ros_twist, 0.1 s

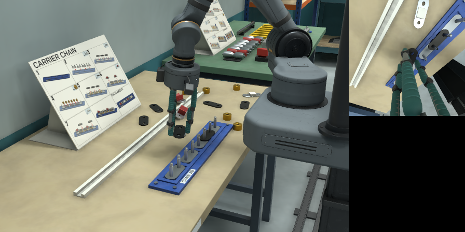R 398 5 929, 9 0 -100, -18 -98 -1, 48. Base. Camera -92 1107 1471, 38 -84 -39, -91 -41 0

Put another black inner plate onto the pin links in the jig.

twist: {linear: {x: -0.106, y: -0.016, z: 0.012}, angular: {x: 0.03, y: 0.18, z: -0.61}}
gripper: {position: 0.040}
cmd_vel: {linear: {x: 0.000, y: 0.000}, angular: {z: 0.00}}
